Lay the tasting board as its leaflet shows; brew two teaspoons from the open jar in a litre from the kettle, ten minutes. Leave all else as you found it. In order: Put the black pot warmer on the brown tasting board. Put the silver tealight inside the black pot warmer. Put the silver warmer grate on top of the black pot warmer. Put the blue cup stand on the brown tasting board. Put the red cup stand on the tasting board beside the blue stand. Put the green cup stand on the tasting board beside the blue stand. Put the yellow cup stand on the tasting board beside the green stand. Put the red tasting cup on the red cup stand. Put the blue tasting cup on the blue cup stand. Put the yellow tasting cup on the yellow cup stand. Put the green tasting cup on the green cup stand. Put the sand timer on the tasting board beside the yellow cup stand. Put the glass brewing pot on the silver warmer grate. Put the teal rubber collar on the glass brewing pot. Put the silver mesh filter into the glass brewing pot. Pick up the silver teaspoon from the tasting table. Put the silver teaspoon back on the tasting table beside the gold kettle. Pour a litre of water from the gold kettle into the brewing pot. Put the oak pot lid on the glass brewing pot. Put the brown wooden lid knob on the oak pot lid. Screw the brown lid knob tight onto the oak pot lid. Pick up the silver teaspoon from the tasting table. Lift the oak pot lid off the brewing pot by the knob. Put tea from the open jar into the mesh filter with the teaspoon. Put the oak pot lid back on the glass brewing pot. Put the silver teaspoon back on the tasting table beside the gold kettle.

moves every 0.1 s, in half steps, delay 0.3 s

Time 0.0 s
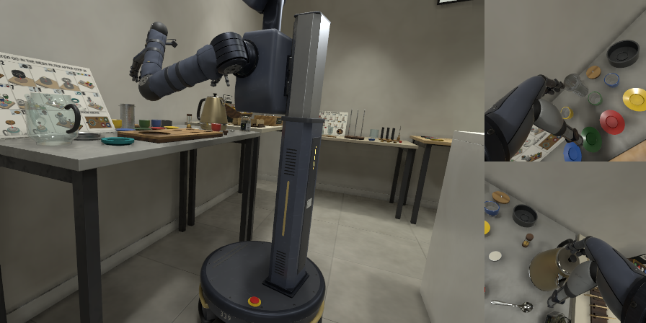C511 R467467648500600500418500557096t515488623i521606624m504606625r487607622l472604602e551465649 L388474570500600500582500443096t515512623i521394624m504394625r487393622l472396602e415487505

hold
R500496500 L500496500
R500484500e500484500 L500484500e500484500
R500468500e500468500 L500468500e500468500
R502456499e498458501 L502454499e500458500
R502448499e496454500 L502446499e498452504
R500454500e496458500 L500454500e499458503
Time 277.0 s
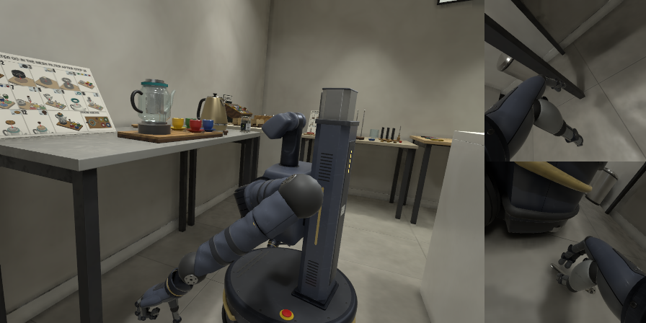C511 R549725587496594465431472434017t515531624i524563626m506564625r490541565l478539559e609623611 L453645406500600500594500466096t515512623i524394624m507394626r490460566l479461560e534545386

R499520491
R499518491
R498512494
R499508498
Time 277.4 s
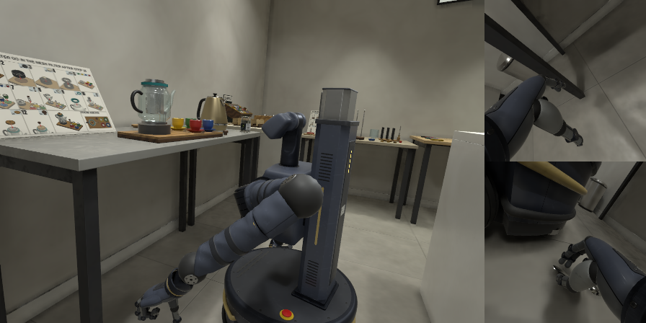C511 R549728585493591459431466437019t515530624i524564626m506564625r490540566l478539560e607628608 L453645406500600500594500466096t515512623i524394624m507394626r490460566l479461560e534545386

hold
hold
R500504496t499500500i500498500m500499500
R500506496t500505499i500496499m500497499r500500499l501500499
Rt500506499r500500497l501500497
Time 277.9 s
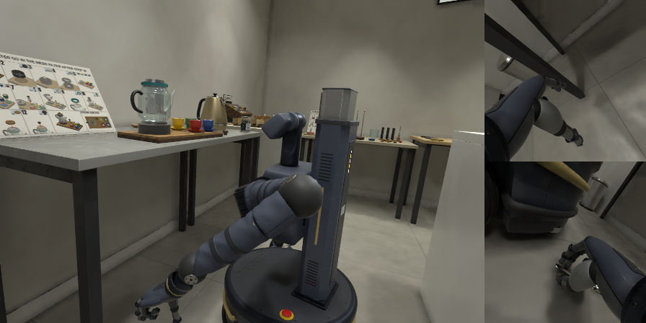C511 R549729585493591459430467436018t516531624i524564626m506564625r490540566l478539560e606629607 L453645406500600500594500466096t515512623i524394624m507394626r490460566l479461560e534544386

Rt500506499i499497499m500497499
Rr500500497l501500497
Ri500498500m500498500r500500497l501500497
Rt500499500i500499500m500500501
Rr500501498l500501499
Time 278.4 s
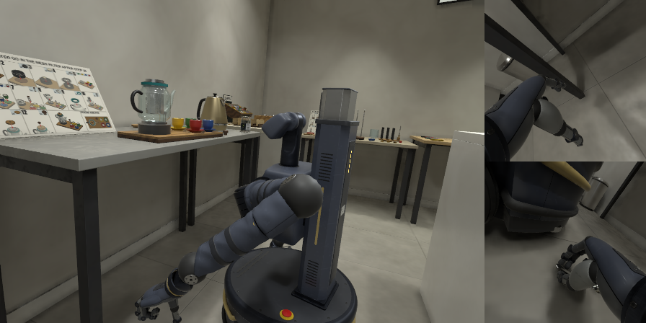C511 R549730584493591459431466436008t516537623i523560625m506561624r490540563l479539557e606630607 L453645406500600500594500466096t515512623i524394624m507394626r490460566l479461560e534545386

hold
hold
Rm500499499
hold
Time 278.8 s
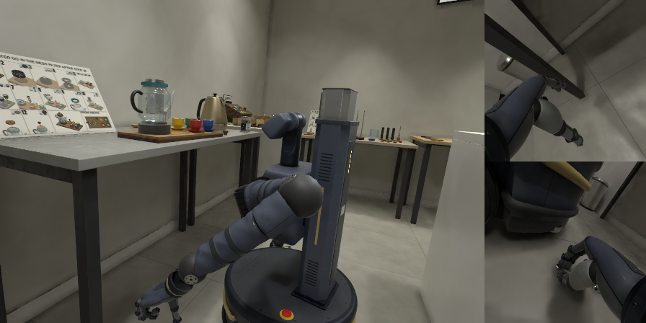C511 R549730584493591459431466436008t516536623i523559625m506561625r490541560l479540554e606630607 L453645406500600500594500466096t515512623i524394624m507394626r490460566l479461560e534545386

Rr500500501
hold
R500502500
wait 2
Rt500501500i500499500
Rt500504500i500498500m500498500r499501498l500501499
R500500500t500505499i500497499m500498499l500501498
Rt500506498i500496499m500498499r500501497
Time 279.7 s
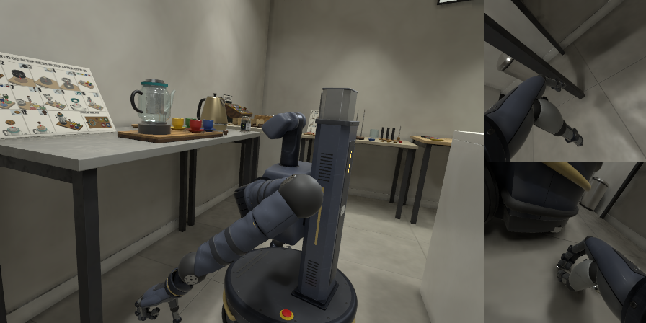C511 R549730584493591459431466436007t516537623i523559625m506560624r490541561l479540555e606630606 L453645406500600500594500466096t515512623i524394624m507394626r490460566l479461560e534545386

Rt500503499m500498499r500501497l500501498
R500498500t499498501i500500501m500500501r500501498
Rm500501501r499500500
Ri500501500m500501501r500500502l501499501
